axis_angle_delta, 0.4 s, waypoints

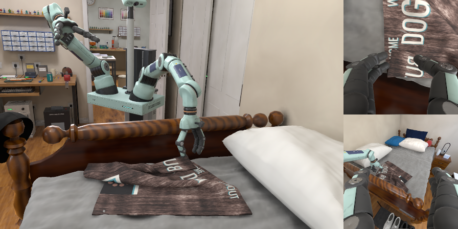R 709 242 1450, 30 87 -39, 94 -33 0, 152, tips 0 -92 177, 15 91 178, -15 91 178. L 583 788 979, 11 13 -99, 93 -36 6, 65, tips 0 45 177, 15 -42 178, -15 -43 178. Camera 1598 1186 1526, -85 -42 -32, -46 89 5

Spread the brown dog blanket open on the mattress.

right position: 0.0 0.0 0.0; rotation: 0.13 -0.10 -0.99 0.7; thumb: 0.0 0.0 0.0; index: 0.0 -0.1 0.0; middle: 0.0 0.0 0.0
left position: 1.0 -1.7 -4.3; rotation: 0.98 -0.16 0.12 0.1; gripper: 6.5; thumb: 0.0 0.0 0.0; index: 0.0 -0.1 0.0; middle: 0.0 0.0 -0.1
